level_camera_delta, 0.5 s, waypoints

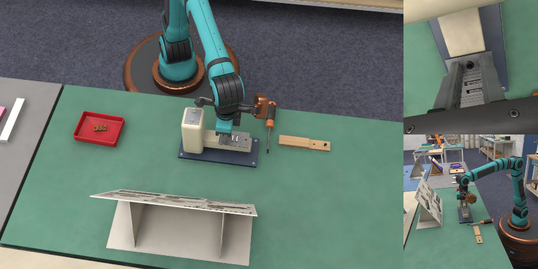R 51 1204 796, -1 100 0, 15 0 99, 22. Camera 1295, -2 83 55, 100 2 0

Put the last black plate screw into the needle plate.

R500489501
